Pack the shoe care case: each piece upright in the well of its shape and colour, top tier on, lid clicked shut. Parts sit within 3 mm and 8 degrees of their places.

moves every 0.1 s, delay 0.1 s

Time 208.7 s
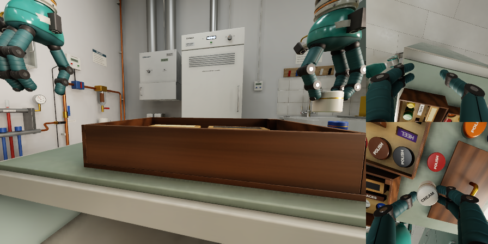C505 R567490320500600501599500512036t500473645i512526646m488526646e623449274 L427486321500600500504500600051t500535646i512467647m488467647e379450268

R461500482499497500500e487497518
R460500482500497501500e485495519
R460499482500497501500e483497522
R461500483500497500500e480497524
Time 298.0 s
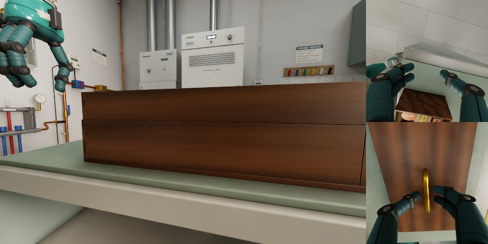C505 R610506313500600500597500475026t500478646i512521646m488521647e635451243 L430486323500600500505500600051t500535646i512467647m488467647e382452271

hold
Rt500505500i500497501m500495500
Ri500496501m500494500
Rt500505500i500495500m500494500
Rt500505500i500494500m500494500
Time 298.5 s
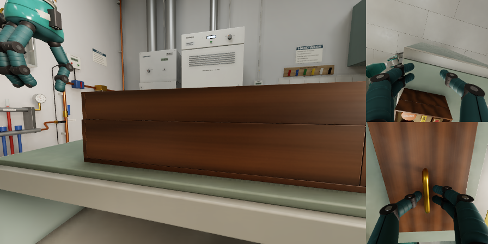C505 R610506313500600500597500475018t500483646i512518647m488516647e635451243 L430486323500600500505500600051t500535646i512467647m488467647e382452271

Rt500505500i500494500m500494500
Rt500505500i500494500m500494500
Rt500500499i500494500m500494500
Ri500494499m500499499
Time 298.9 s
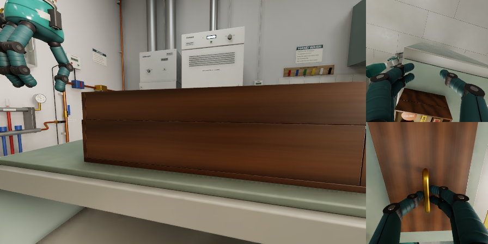C505 R610506313500600500597500475009t500485646i512512647m488511648e635451243 L430486323500600500505500600051t500535646i512467647m488467647e382452271

Rt500507497i500496498m500494497
Rt500519493i500489495m500487494
Rt500528486i500482491m500480490
Rt500529484i500479489m500477489
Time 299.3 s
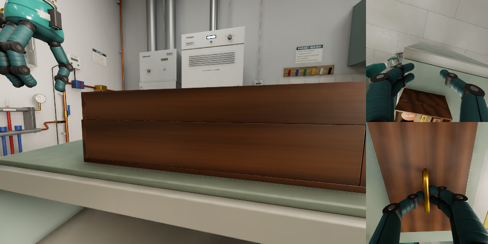C505 R610507313500600500597500475006t500488645i512510647m488510647e635451243 L430486323500600500505500600051t500535646i512467647m488467647e381452271

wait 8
R500497500
R500495500
R499491500
R498488499
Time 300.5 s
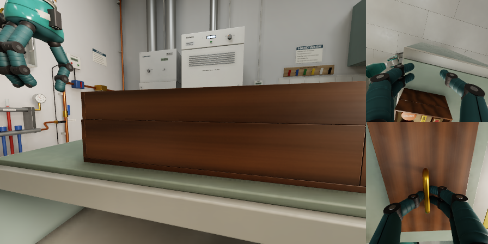C505 R610506313500600500597500475006t500488645i512510647m488510647e635451243 L430486323500600500505500600051t500535646i512467647m488467647e381452270

R498485499500499500500
R497482500500497500500
R495481500500494500500e500503504
R493482499500491500500
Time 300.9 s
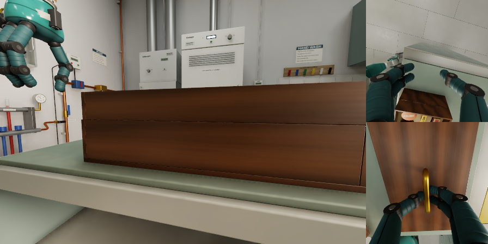C505 R609499313500600500598500478006t500488645i512510647m488510647e635451244 L430486323500600500505500600051t500535646i512467647m488467647e382452271

R492480499500488500500
R490478500500487500500
R489478500500486500500
R490478500500486500500
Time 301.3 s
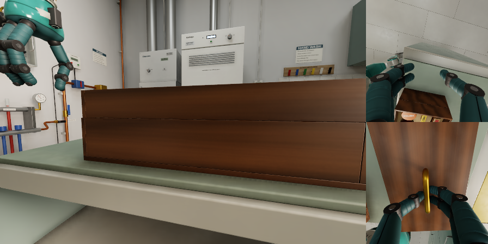C505 R605490312500600500600500496006t500488645i512510647m488510647e635450247 L430486323500600500505500600051t500535646i512467647m488467647e382451271

R490478500500486500500
R489479499500486500500
R488480500500486500500
R486482500500487500500
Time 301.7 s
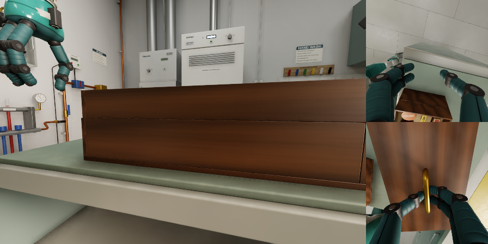C505 R601481312500600500598500518006t500488645i512510647m488510647e634449252 L430486323500600500505500600051t500535646i512467647m488467647e382451271

R481485500499487500500
R476489501500487500500
R471493501500488500500
R468496500500489500500
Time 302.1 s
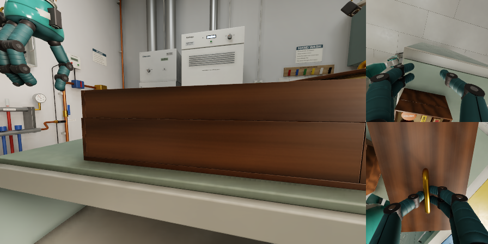C505 R591475313500600500593500537006t500488645i512510647m488510647e631447259 L430486323500600500505500600051t500535646i512467647m488467647e382451271

R467499499500490500500
R467500499500490501500
R468501500500489501500e490493518
R468500501500489500500e489491519
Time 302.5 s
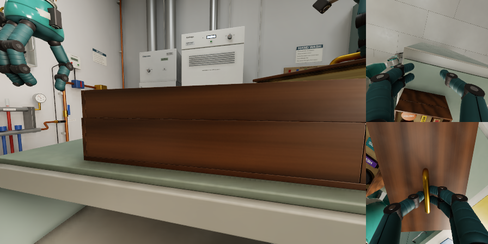C505 R577475313500600500586500552006t500488645i512510647m488510647e627445267 L430486323500600500505500600051t500535646i512467647m488467647e382451271

R467499499500489500500t500527485m500477488
R467500498499489500500
R468499499500490500500
R468498500500490501500
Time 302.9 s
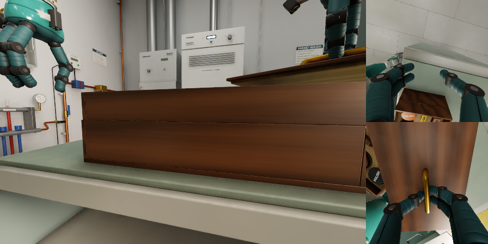C505 R562476312501600500575500566006t500488645i512510647m488510647e621443277 L430487323500600500505500600051t500535646i512467647m488467647e382452271

R467497499500489501500
R467498499500489500500e480492521
R467498500500489500500e478492520
R467497500500490500500e477493520
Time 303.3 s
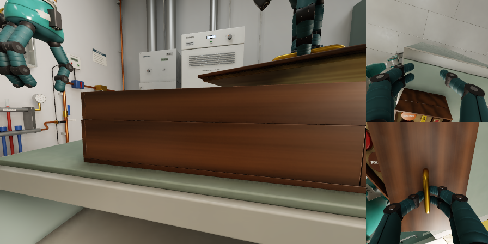C505 R548476312501600500564500577006t500488645i512510647m488510647e612440287 L430486323500600500505500600051t500535646i512467647m488467647e382452271

R468498500500490500500e477495520
R468498500500489501500e476495518
R467499500500489501500e475496518
R467499500500490500500e473496517
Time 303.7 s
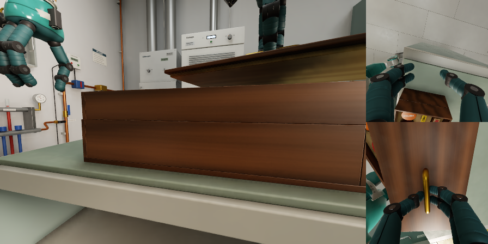C505 R533476312500600500550500587006t500488645i512510647m488510647e601438295 L430487323500600500505500600051t500535646i512467647m488467647e382452271

R466499500500489500500e472495516
R468499499500489500500
R470498499500491501500
R474500500500492500500
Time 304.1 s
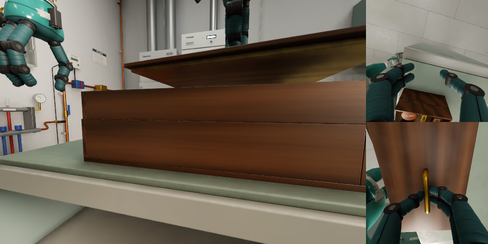C505 R519475312500600500535500594006t500488645i512510647m488510647e589436302 L430486323500600500505500600051t500535646i512467647m488467647e382451271

R478500500500492500500
R481501500500493501500
R488505499501496501500
R495507499
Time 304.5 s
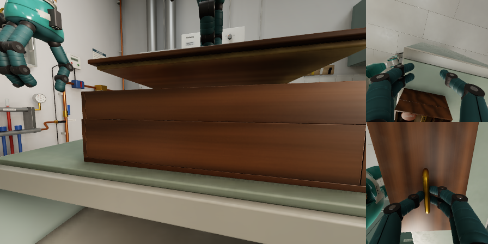C505 R510477312500600500525500597006t500488645i512510647m488510647e581437305 L430486323500600500505500600051t500535646i512467647m488467647e382452271

R499506499500500500500
R500504500
R500502500
hold
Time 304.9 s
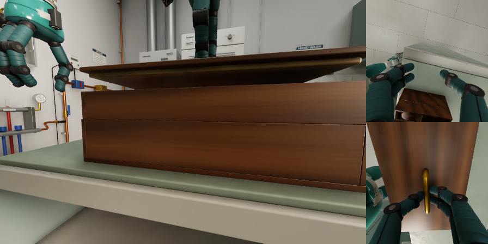C505 R509479312500600500525500597006t500488645i512510647m488510647e581438306 L430486323500600500505500600051t500535646i512467647m488467647e382452271

hold
hold
R500500500500499499500
R500502501500499498500t500526486i500478489
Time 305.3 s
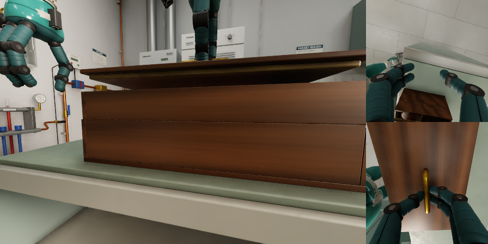C505 R509480312500600500525500597006t500488645i512510647m488510647e581438306 L430486323500600500505500600051t500535646i512467647m488467647e382452271

R500503501
R500503500
R500503499
R500502500
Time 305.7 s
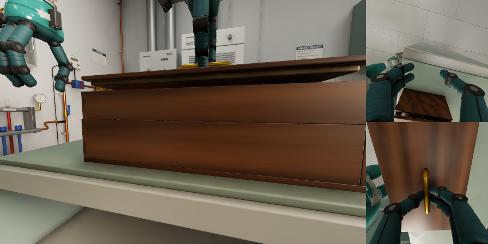C505 R509481312502600500524500597006t500488645i512510647m488510647e581439307 L430486323500600500505500600051t500535646i512467647m488467647e382452271

R500502500e500498499
R500502500e500498499
R500501500e500499500
R500501500
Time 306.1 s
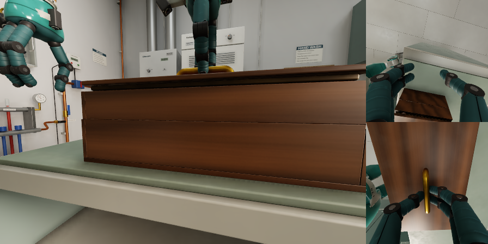C505 R509483312502600500524500597006t500488645i512510647m488510647e581439306 L430486323500600500505500600051t500535646i512467647m488467647e382452271

R499501500
R499502500
R500501500
R500501500
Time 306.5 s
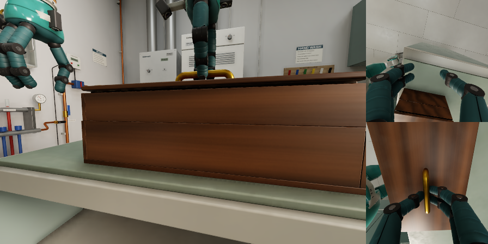C505 R509485312502600500524500597006t500488645i512510647m488510647e581440307 L430487323500600500505500600051t500535646i512467647m488467647e381452270

R500501500
R499501500
R500502500
R500499500
hold
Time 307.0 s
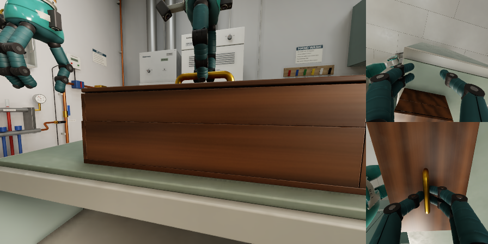C505 R509485312502600500524500597005t500488645i512510646m488510647e581440307 L430487323500600500505500600051t500535646i512467647m488467647e381452270

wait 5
R500502500
R500505500
R500506500
R500507500
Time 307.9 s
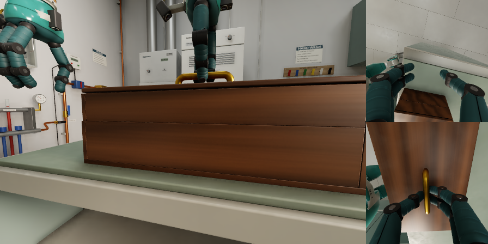C505 R509486312502600500524499597004t500488645i512509646m488509646e581440307 L430487323500600500505500600051t500535646i512467647m488467647e381452270

R500506501
R500502500t500518489i500487493m500485492
R500503500m500486493
R500504501t500501500i500500501m500500501
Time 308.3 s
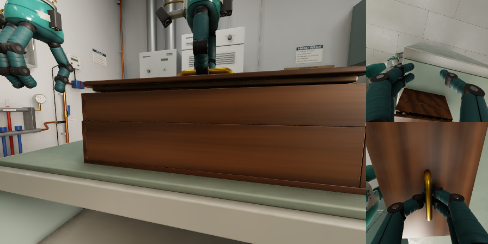C505 R509488312502600500524500597000t500498641i512501643m488501643e581441307 L430487323500600500505500600051t500535646i512467647m488467647e382452270

R500505501t500510495i500493497m500492497
R500505501t500519488i500486492m500485492
R501506501i500485492
R500500500t500519488i500485492m500485491
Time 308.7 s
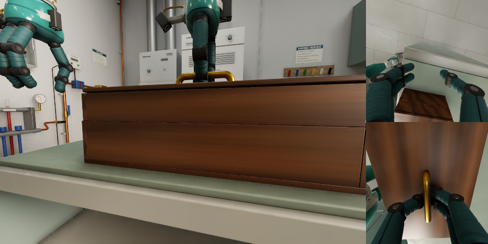C505 R509490312502600500524499597000t500498642i512501643m488501644e582442308 L430487323500600500505500600051t500535646i512467647m488467647e382452270

Rm500485492
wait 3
R500498501
R500499501
R500501501
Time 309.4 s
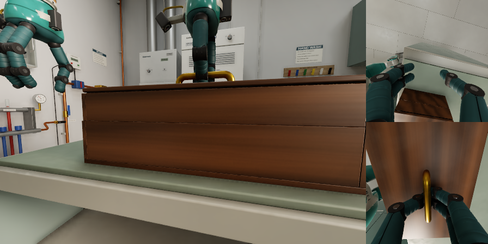C505 R509490312502600500524499597000t500498642i512500643m488500644e581442308 L430487323500600500505500600051t500535646i512467647m488467647e382452270

R500502501
R500501501
hold
R500502501
R500503501
hold
R500504501
R500505501
hold
R501506501
R501507501
hold
R500508501
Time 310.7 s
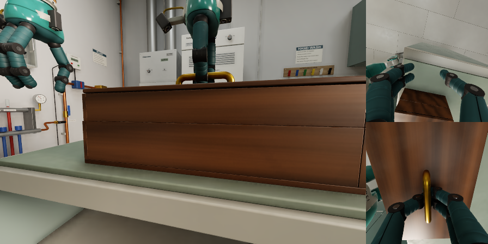C505 R509490312501600501524499597000t500498641i512500643m488500643e582443308 L430487323500600500505500600051t500535646i512467647m488467647e382452271

R500509501
hold
R500510501
R500511501
hold
R500512501
hold
R500499501500500500500
hold
R500500501500500500500
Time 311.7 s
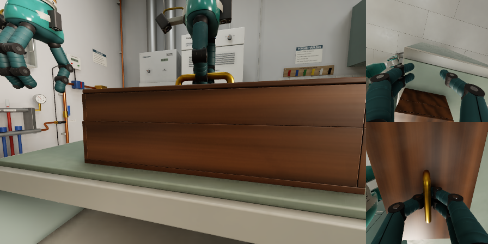C505 R508490312501600501524499597000t500498642i512500643m488500644e582443308 L430487323500600500505500600051t500535646i512467647m488467647e381452271

hold
hold
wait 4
R501499501499500500500
R501499502
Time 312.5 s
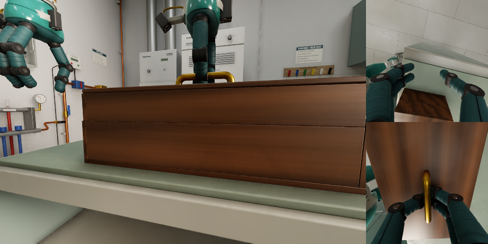C505 R509490312501600501524499597000t500498642i512500643m488500644e582443308 L430487323500600500505500600051t500535646i512467647m488467647e382452270

R501500502
hold
R501498501
hold
R501499501
Rt500519488
hold
R501498501
hold
R500498501
R500497501
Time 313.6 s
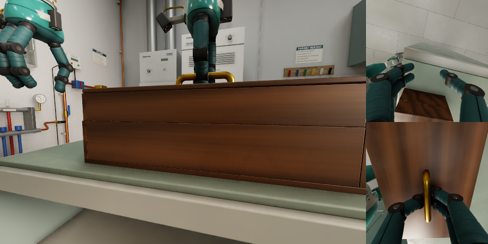C505 R509490312502600500524500597000t500498642i512500643m488500644e582443308 L430487323500600500505500600051t500535646i512467647m488467647e382452270

hold
hold
R501497501
hold
hold
R500496501
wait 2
R501496501
hold
R500500500
R500500501
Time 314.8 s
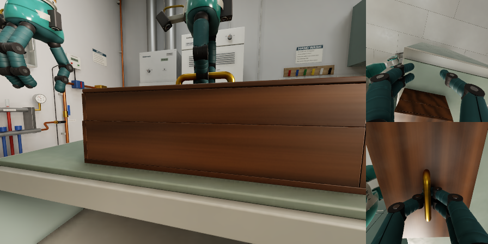C505 R509490312502600500524500597000t500498642i512500643m488500644e582443308 L430487323500600500505500600051t500535646i512467647m488467647e382452270

R500499501500500500500
hold
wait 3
R499498501t500509494i500496497m500496497
R499497501t500489501i500514502m500514502
